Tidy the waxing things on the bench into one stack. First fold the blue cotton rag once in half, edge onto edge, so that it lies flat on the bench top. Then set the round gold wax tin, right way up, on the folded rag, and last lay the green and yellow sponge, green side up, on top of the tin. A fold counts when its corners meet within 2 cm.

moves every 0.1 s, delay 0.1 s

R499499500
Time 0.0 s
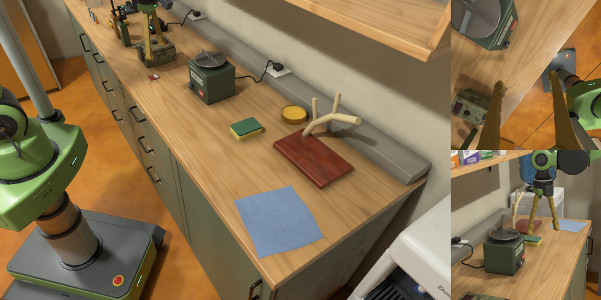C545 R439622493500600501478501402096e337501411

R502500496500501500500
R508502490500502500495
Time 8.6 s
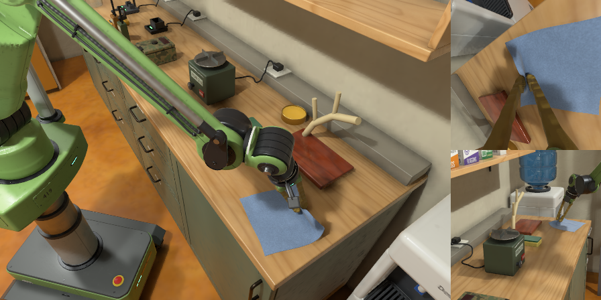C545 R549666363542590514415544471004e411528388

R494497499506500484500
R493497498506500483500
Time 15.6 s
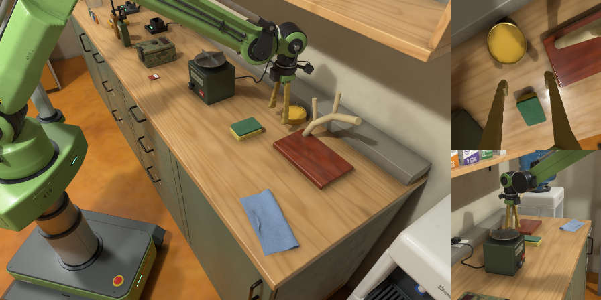C545 R547659454499600500534500406085e418532428

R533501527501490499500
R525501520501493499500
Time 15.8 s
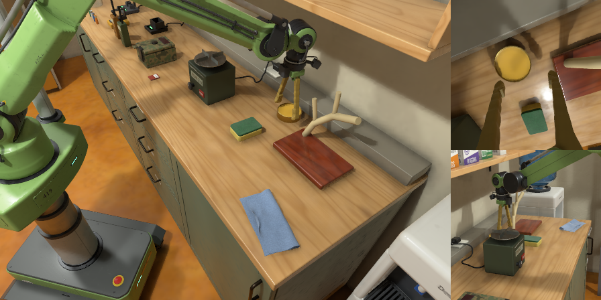C545 R555660460499600499542500409096e424538431

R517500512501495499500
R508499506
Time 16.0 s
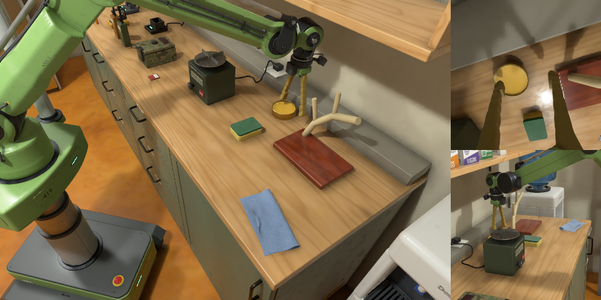C545 R560660464499600499546500411096e428543433

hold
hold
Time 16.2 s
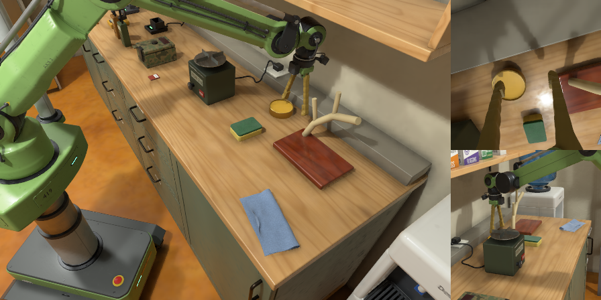C545 R561660465500600500548500412096e430545434

hold
R493500505
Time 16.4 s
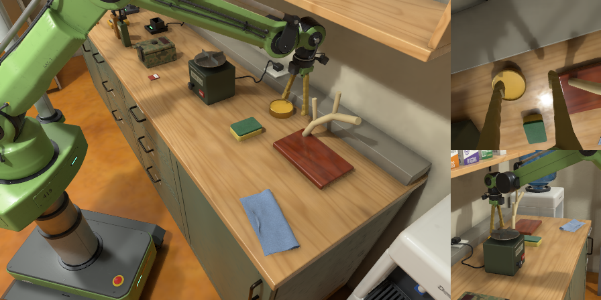C545 R561660465500600500548500412096e430545434

R486501512
R481501517
